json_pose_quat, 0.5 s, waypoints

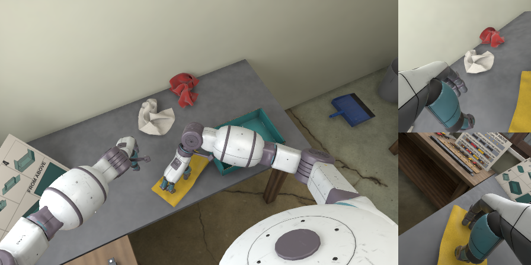R 620 -10 762, 1 -1 -100, -20 98 -1, 53, tips 21 22 153, 30 96 155, 6 95 154. L 758 101 862, -2 -8 -100, -96 29 0, 56, tips 21 -20 153, 30 -96 154, 6 -96 154. Base. Camera 112 144 2007, 46 -24 -85, -51 -86 -4
{"right": {"position": [0.620, -0.010, 0.762], "rotation": [0.003, -0.103, 0.995, -0.004], "gripper": 0.053, "thumb": [0.021, 0.022, 0.153], "index": [0.030, 0.096, 0.155], "middle": [0.006, 0.095, 0.154]}, "left": {"position": [0.758, 0.101, 0.862], "rotation": [0.031, 0.597, -0.802, 0.024], "gripper": 0.056, "thumb": [0.021, -0.020, 0.153], "index": [0.030, -0.096, 0.154], "middle": [0.006, -0.096, 0.154]}, "base": [0.000, 0.000, 0.000]}

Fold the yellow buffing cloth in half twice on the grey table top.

{"right": {"position": [0.615, -0.013, 0.759], "rotation": [0.000, -0.202, 0.979, -0.007], "index": [0.030, 0.094, 0.154]}, "left": {"position": [0.759, 0.101, 0.861]}}
